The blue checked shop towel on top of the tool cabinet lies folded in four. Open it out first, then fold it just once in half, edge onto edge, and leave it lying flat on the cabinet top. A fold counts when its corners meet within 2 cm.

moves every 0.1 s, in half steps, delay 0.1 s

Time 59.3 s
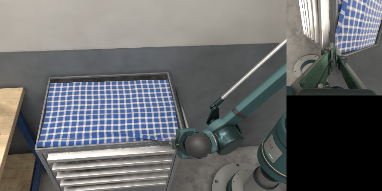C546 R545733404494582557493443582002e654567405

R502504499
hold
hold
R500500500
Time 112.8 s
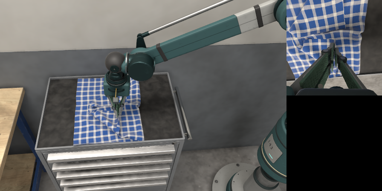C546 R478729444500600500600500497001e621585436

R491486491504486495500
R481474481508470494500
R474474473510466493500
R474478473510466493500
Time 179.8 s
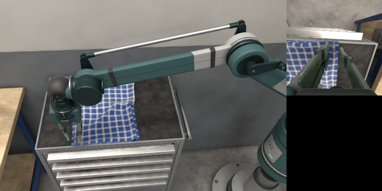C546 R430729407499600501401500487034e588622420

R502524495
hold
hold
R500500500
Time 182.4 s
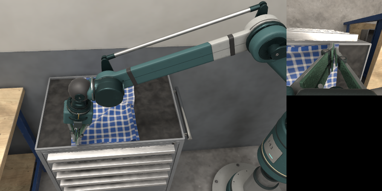C546 R433728406480598497403480487002e601605421

R495496498500500500540
R493494499500500500540
R496478500501500502536
R502460499
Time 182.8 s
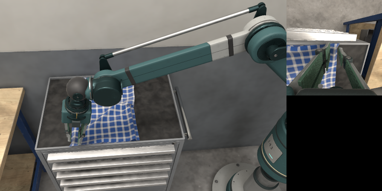C546 R432727406480598497403480487039e600606421

R509442500
R513436500500502500507
R532434497499506498500
R549440495500512496514
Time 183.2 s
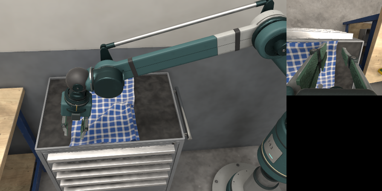C546 R434714406480598498403480488052e604601421

R569452493499520494500
R583462490497524490516
R592464490499526489500
R592466490500526487515
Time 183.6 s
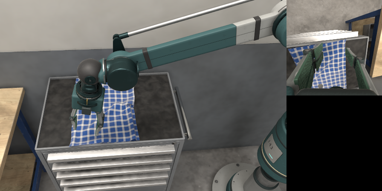C546 R453703404485599499401485506080e619586421

R594466489500526487500
R590468491498526488514
R589468489498526488500
R586472491499524485509
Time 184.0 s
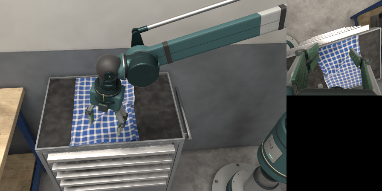C546 R471696402490600500403491524106e630578421

R575474492500520487500
R563478494499518489506
R549484495499514489500
R538488496500510491500
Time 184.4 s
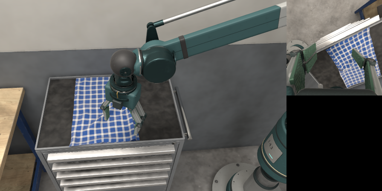C546 R488690400498600501408498539120e643571421

R520494499499506494500
R507498501
hold
R500500500
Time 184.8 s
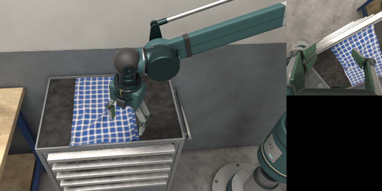C546 R490689400500600500409500542120e644570421

R497502504500502500500
R495512521500512500500
R493524542500524500500
R489536560500532500500
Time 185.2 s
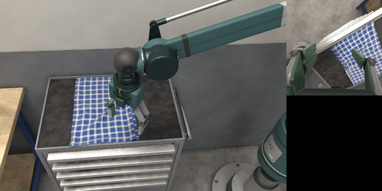C546 R489692405500600500414500550120e642571422

R488540567500538500500
R486548580500546500500
R484552585500550500503
R484554590502550499500
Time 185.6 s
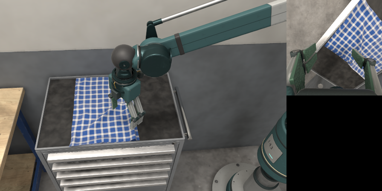C546 R486702421500600499436500577120e637573428

R484552590502550499500
R482552591502550499500
R483552588502550499504
R485550575503548501500
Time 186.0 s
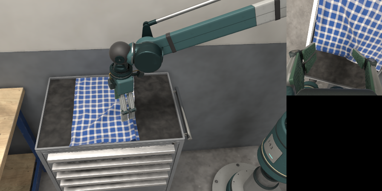C546 R482714441501600499470501595124e630578435

R488550563503544501500
R491558552503526501500
R493568542
R498564526
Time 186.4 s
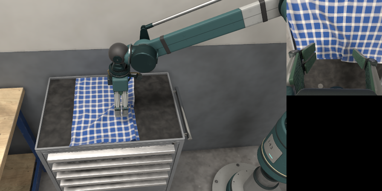C546 R480726452500600499491501600124e625582439

R499556516502500499500
R500542509
R499530507
R501516502
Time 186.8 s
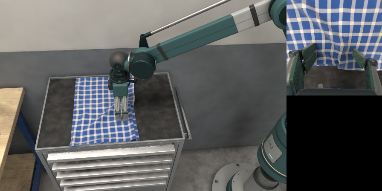C546 R480738456500600500491500600124e619587441

hold
hold
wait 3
R498502501
R497506499501500502500
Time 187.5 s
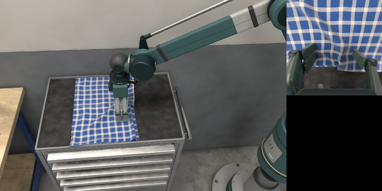C546 R480738456500600500491500600124e618587441

R497506499
hold
R500506500
R500506500500500500505
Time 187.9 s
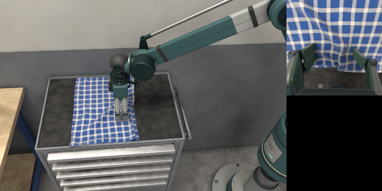C546 R480739456500600500491500600125e618587441

R499506498
R499506498502500499509
R500508496
R500506496500500500505
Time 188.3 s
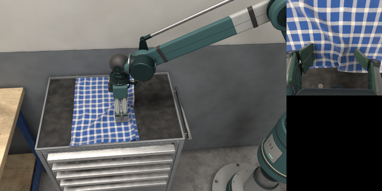C546 R480739456500600500491500600134e618588441

hold
R501504497500500500505
R501506497
R500506496
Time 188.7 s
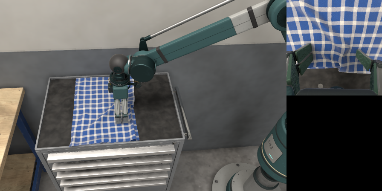C546 R480740455500600500491500600144e618588441

R499506498
R499506498
hold
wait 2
R500486500
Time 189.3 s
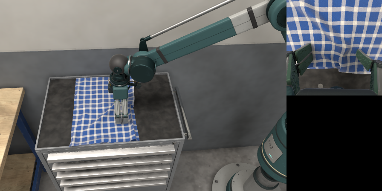C546 R480740455500600500491500600145e618588441

R500464500
R504442498
R510430497500500500503
R532424497500500500503
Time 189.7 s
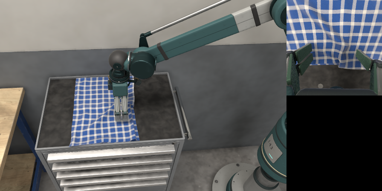C546 R480731455500600500491500600144e623584440

R554426494501500502505
R575432492
R586440491500500500505
R590444491
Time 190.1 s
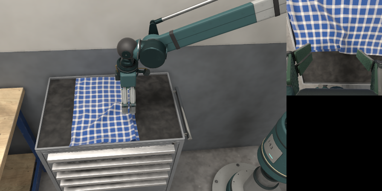C546 R493715453499600500491499600148e641572438

R589446489499500498503
R592446490
R590446491500500496503
R590444491
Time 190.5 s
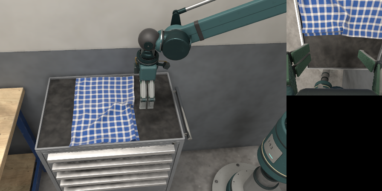C546 R511705451498600500491500600155e657564437

R589446489501500497503
R587448490
R581452491
R571458492498500496500
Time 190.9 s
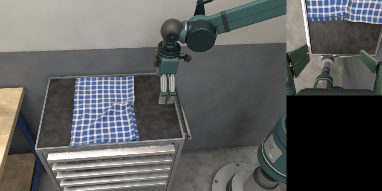C546 R532691449498600501491499600161e684555434

R560464493498500496503
R546472496
R537478497
R519490497
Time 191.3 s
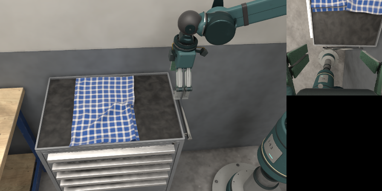C546 R545683448499600500491500600164e696553432

hold
hold
hold
hold
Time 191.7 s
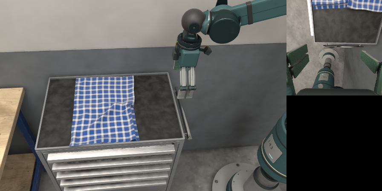C546 R546683448500600500491500600164e696553432

hold
hold
hold
hold
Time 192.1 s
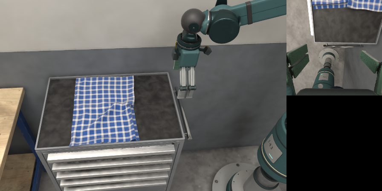C546 R546683448500600500491500600164e696553432

hold
hold
hold
hold
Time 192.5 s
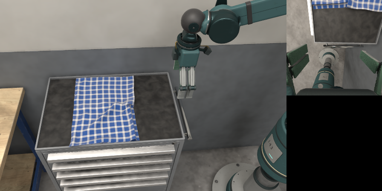C546 R546683448500600500491500600164e696553432

done
